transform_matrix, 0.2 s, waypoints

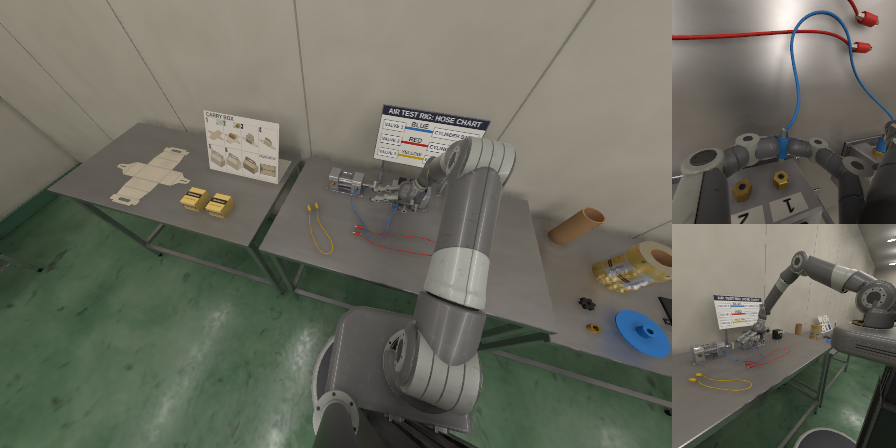R 712 20 46, 3 34 -94, 9 94 34, 6, tips 0 -17 157, 30 126 155, 0 13 159, -30 126 156. Base. Camera 10 170 888, 55 11 -83, 19 -98 0
matrix: -0.996 0.089 0.032 0.712 0.095 0.936 0.339 0.020 0.000 0.341 -0.940 0.046; gripper: 0.006; thumb: 0.000 -0.017 0.157; index: 0.030 0.126 0.155; middle: 0.000 0.013 0.159; ring: -0.030 0.126 0.156
base: 0.000 0.000 0.000

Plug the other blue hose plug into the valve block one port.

matrix: -0.996 0.089 0.032 0.718 0.095 0.936 0.339 0.020 0.000 0.341 -0.940 0.047; gripper: 0.000; thumb: 0.000 0.000 0.146; index: 0.030 0.126 0.156; middle: 0.000 -0.016 0.139; ring: -0.030 0.127 0.156
